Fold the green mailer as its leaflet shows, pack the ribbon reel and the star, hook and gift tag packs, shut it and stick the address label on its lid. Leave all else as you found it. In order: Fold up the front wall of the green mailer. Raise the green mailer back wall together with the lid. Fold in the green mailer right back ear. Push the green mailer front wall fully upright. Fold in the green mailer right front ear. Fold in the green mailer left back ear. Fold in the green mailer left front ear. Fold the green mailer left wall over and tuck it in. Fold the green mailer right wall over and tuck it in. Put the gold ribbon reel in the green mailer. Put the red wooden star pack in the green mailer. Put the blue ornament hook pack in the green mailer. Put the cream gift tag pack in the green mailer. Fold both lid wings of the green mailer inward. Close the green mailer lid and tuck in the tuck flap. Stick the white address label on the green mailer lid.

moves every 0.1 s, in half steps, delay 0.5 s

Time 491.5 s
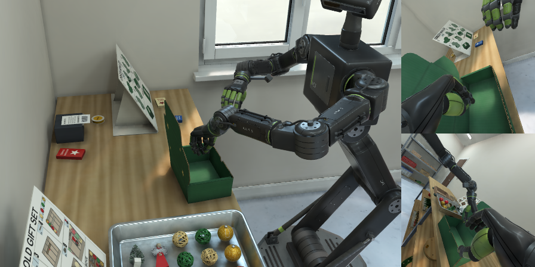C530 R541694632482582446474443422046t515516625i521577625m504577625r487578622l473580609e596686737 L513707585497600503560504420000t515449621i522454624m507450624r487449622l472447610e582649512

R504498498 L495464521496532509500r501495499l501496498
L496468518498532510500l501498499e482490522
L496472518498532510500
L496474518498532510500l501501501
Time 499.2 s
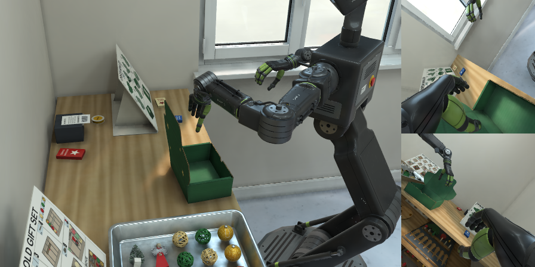C530 R577694699448582476426443465046t515516625i521577625m504577625r487578622l473580609e691686732 L507686599479598502493500400079t515500624i521407625m504406625r488406622l473405607e558640515

L510498462498490501500 B500500478
L508498462500492500500 B500500478
L509498464500492500500 B500500478
L509498464500492500500 B500500479
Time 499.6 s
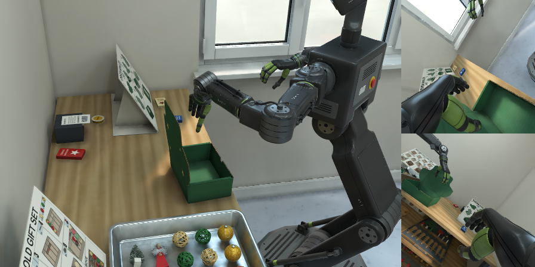C530 R583694703447582480423443471046t515516625i521577625m504577625r487578622l473580609e699686728 L507686599480598502493500400079t515500624i521407625m504406625r488406622l473405607e559640516

L509498464500492500500 B500500480
L507498465500492500500 B500500480
L508498467500492500500e532506488 B500500480
L509498469500492500500 B500500481
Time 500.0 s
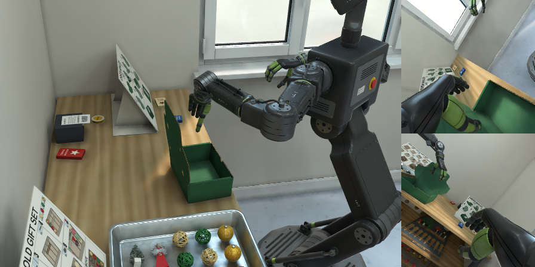C530 R589694707445582484421443476046t515516625i521577625m504577625r487578622l473580609e706686724 L507686599479598502493500400079t515500624i521407625m504406625r488406622l473405607e560639517

L507500470500494500500 B500500482
L507500470500494500500 B500500482
L505498470500492500500 B500500482
L506498472497492499500 B500500483
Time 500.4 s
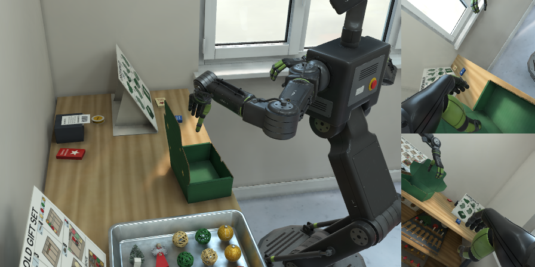C530 R594694709444582487420443481046t515516625i521577625m504577625r487578622l473580609e712686719 L507686599479598502493500400079t515500624i521407625m504406625r488406622l473405607e562639519

L506498472497494499500 B500500484
L507498474500494500500 B500500484
L505498475500494500500 B500500485
L504498478500496500500 B500500486
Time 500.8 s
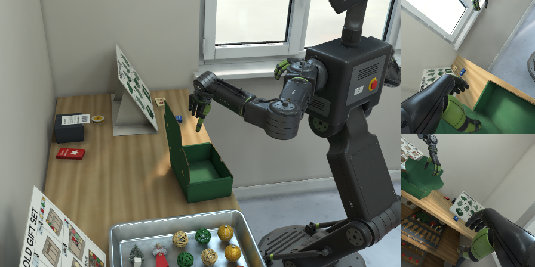C530 R599694712444582490419443486046t515516625i521577625m504577625r487578622l473580609e717686715 L507686599479598502493501400079t515500624i521407625m504406625r488406622l473405607e563640520

L504498478500496500500 B500500487
L505498479500494500500 B500500487
L505498479500494500500 B500500488
L504498482500496500500 B500500488
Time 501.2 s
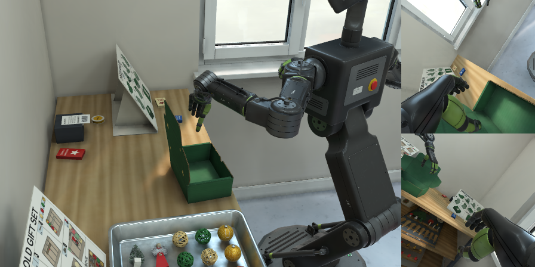C530 R604694714443582493419443490046t515516625i521577625m504577625r487578622l473580609e722686711 L507686600479598502493500400079t515500624i521407625m504406625r488406622l473405607e564639522

L504500485500496500500 B500500489
L504500485 B500500490
L504498485500496500500 B500500491
L504498485 B500500491
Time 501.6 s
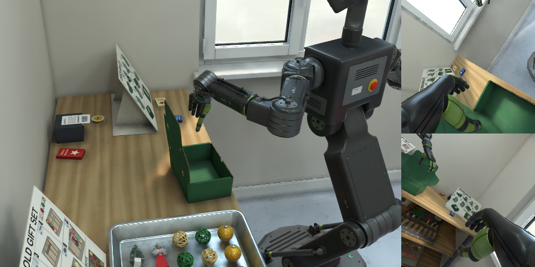C530 R607694715443582495418443493046t515516625i521577625m504577625r487578622l473580609e725686707 L507686600479598502493500400079t515500624i521407625m504406625r488406622l473405607e565640523

L503498487498496501500 B500500492
L502500490 B500500493
L503500492499498498500 B500500494
L503498492 B500500495
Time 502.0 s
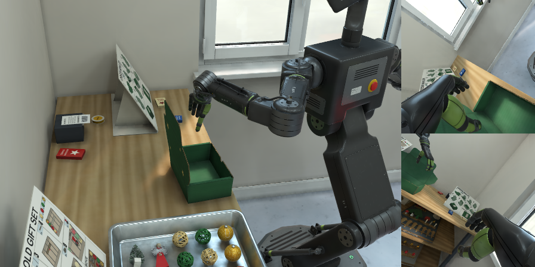C530 R610694716443582497418443496046t515516625i521577625m504577625r487578622l473580609e728686704 L507686600479598502492501400079t515500624i521407625m504406625r488406622l473405607e566640525

L501498493500498500500 B500500495
L502498495 B500500496
L503498496 B500500497
B500500498
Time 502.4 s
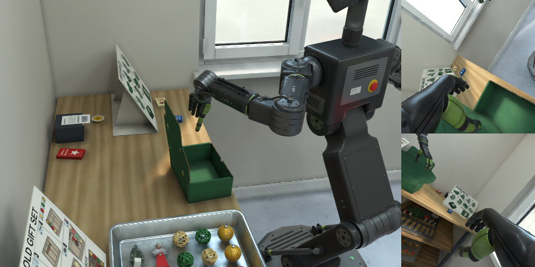C530 R612694716443582498418443497046t515516625i521577625m504577625r487578622l473580609e730686702 L507686600479598502492500400079t515500624i521407625m504406625r488406622l473405607e567640525

L500498500500498500500
hold
hold
hold
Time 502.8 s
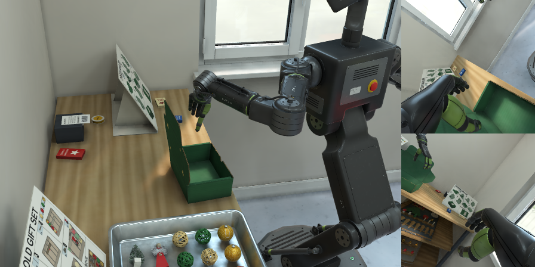C530 R614694717443582499418443499046t515516625i521577625m504577625r487578622l473580609e731686700 L507686600479598502492500400079t515500624i521407625m504406625r488406622l473405607e567640526

B504499500
B514498500
B526497500
B537495500
B547493500
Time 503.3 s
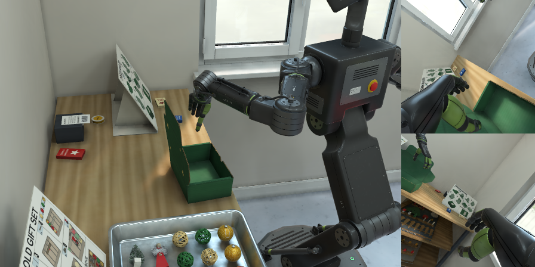C530 R614694717443582499418443499046t515516625i521577625m504577625r487578622l473580609e731686700 L507686600479598502492500400079t515500624i521407625m504406625r488406622l473405607e567640526

B555492500
B560492501
B562492501
B561492500
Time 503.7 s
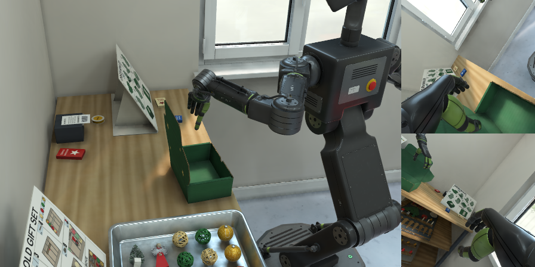C530 R612693721443582500418443499046t515516625i521577625m504577625r487578622l473580609e729687706 L505686604479598502492501400079t515500624i521407625m504406625r488406622l473405607e565640532

B557492500
B550493500
B542494500
B532495500
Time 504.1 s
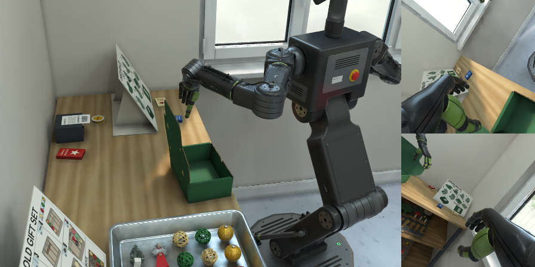C530 R603694744443582499418443499046t515516625i521577625m504577625r487578622l473580609e720687727 L496686626479598502492500400079t515500624i521407625m504406625r488406622l473405607e556640553

B521497501
B509500500
B504509500
B506522500
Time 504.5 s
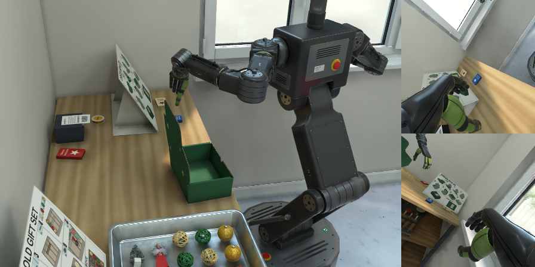C530 R593694767443582499418443499046t515516625i521577625m504577625r487578622l473580609e710686750 L486686650480598501493500400079t515500624i521407625m504406625r488406622l473405607e547640576

B512535500
B515541500
B514539500
B511529500
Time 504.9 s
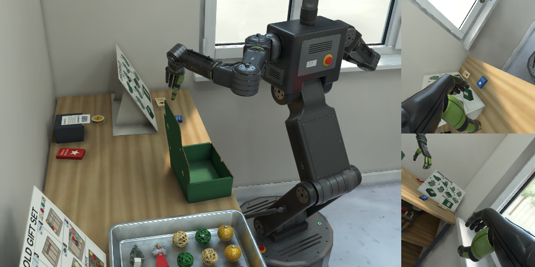C530 R589694777443582499418443499046t515516625i521577625m504577625r487578622l473580609e707686759 L482686659479598501493500400079t515500624i521407625m504406625r488406622l473405607e543640585

B505513500
hold
hold
hold
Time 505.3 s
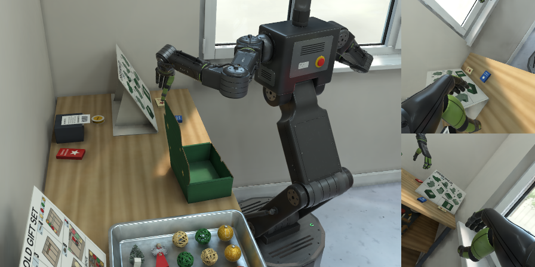C530 R576694772443582499418443499046t515516625i521577625m504577625r487578622l473580609e692687756 L469686655479598502493500400079t515500624i521407625m504406625r488406622l473405607e529640582

hold
hold
hold
hold
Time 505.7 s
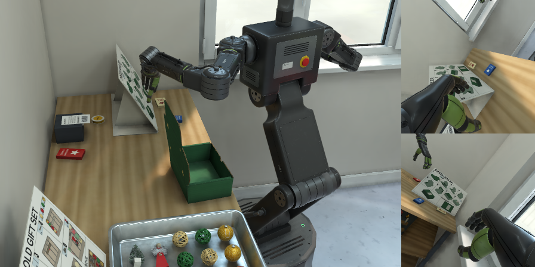C530 R566694771443582499418443499046t515516625i521577625m504577625r487578622l473580609e686686754 L459687654480598502493500400079t515500624i521407625m504406625r488406622l473405607e522640580

hold
L491494496499502503500
L474494488500502504500
L454492480501502506500
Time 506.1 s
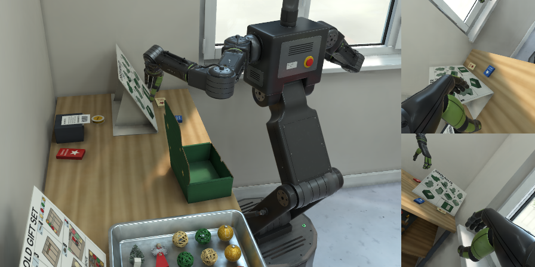C530 R568694771443582499418443499046t515516625i521577625m504577625r487578622l473580609e685686755 L461686654479598502493500400079t515500624i521407625m504406625r488406622l473405607e522640580

L439492477501504506500
L434492475500506509500
L434494475500506509500
L435494477500506509500
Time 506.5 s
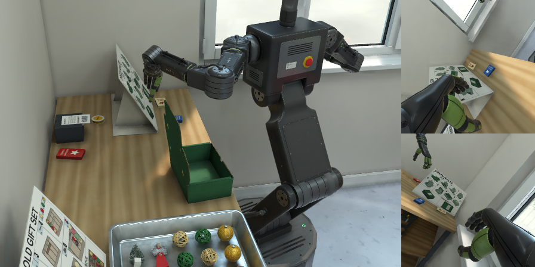C530 R568694771443582499418443499046t515516625i521577625m504577625r487578622l473580609e685686755 L461686654479598502492500400079t515500624i521407625m504406625r488406622l473405607e521640580

L436496479501506511500
L436500483502506513500
L436502488500508513500
L434500493500510513500
